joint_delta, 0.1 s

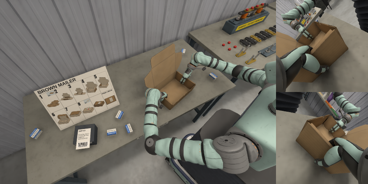R joints 42 40 -27 88 113 -96 -30, 492 -163 31, 0 4 -100, -2 100 4, 24, tips 13 21 105, 18 58 105, 3 58 105. L joints 53 42 -48 90 108 -75 -26, 488 85 24, 0 -3 -100, -2 100 -3, 18, tips 13 -26 104, 18 -56 105, 4 -57 105. Torso joints 234. Base. Camera 206 541 896, 43 -36 -83, -66 -75 -2

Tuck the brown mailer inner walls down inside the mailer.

R500500500500500500500501t500500499i500500500m500500500 L499499500498500500498497t501495499i500503499m500502499 B500500500
